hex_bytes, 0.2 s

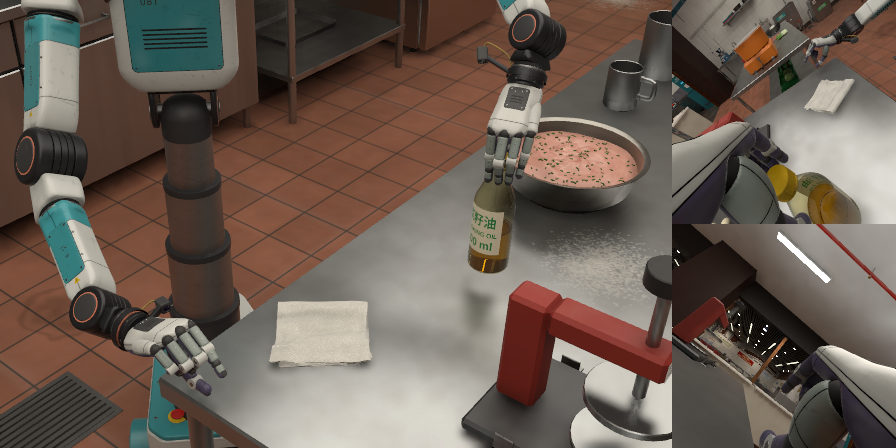R -172 859 908, 66 55 -51, 43 -84 -34, 27, tips 15 16 122, 15 79 123, 7 37 87, -8 32 78, -18 32 70. L 276 711 1265, 0 100 0, 41 0 91, 61, tips 15 -10 122, 21 -86 123, 4 -85 123, -12 -86 119, -28 -87 105. Camera 914, 0 55 84, 100 -1 0

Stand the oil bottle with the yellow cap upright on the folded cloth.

800800800800800800B5A8008008008008008008008008008008008008008008008008008008008008007CD8007A380080084880680085880080085780080084B817
